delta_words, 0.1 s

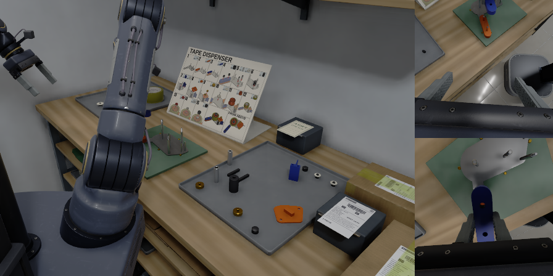R -251 473 1059, 0 100 0, 26 0 -96, 30. L -549 382 1079, 57 82 -4, -7 0 -100, 110. Base. Camera 607, 0 47 88, 100 0 0

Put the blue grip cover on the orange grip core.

R left 20 down 15 away 5 ccw 1 close 10 L right 0 B500500500
